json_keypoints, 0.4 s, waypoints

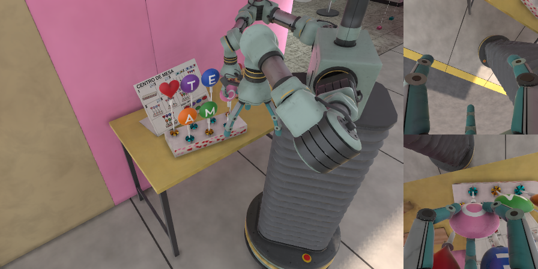R 425 -129 276, -4 2 -100, 99 15 -4, 49, tips 0 -30 146, 29 17 146, -29 17 147. L 277 342 483, 0 1 -100, 26 -97 0, 142, tips 0 82 146, 71 -41 147, -71 -41 147. Base. Camera 229 967 988, 23 -71 -66, -96 -27 -4
{"right": {"points": [429.3, -130.9, 395.7, 390.8, -134.0, 277.0, 458.6, -123.5, 274.6], "thumb": [0.0, -30.0, 146.3], "index": [29.0, 16.7, 146.3], "middle": [-29.0, 16.8, 146.9]}, "left": {"points": [277.0, 341.0, 602.8, 298.3, 263.4, 482.5, 256.4, 419.9, 483.2], "thumb": [0.0, 82.0, 146.2], "index": [71.4, -41.1, 146.8], "middle": [-71.2, -41.2, 146.5]}, "base": [0.0, 0.0, 0.000]}

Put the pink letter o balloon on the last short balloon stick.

{"right": {"points": [430.4, -130.6, 366.2, 399.0, -132.6, 247.3, 452.6, -124.3, 245.4], "thumb": [0.0, -29.7, 145.6], "index": [24.5, 15.9, 145.4], "middle": [-23.3, 15.2, 145.0]}, "left": {"points": [277.2, 341.2, 602.8, 298.5, 263.5, 482.4, 256.6, 420.1, 483.1], "thumb": [0.0, 82.5, 146.6], "index": [71.3, -41.0, 146.9], "middle": [-71.4, -40.9, 146.7]}, "base": [-0.5, 0.1, 0.000]}
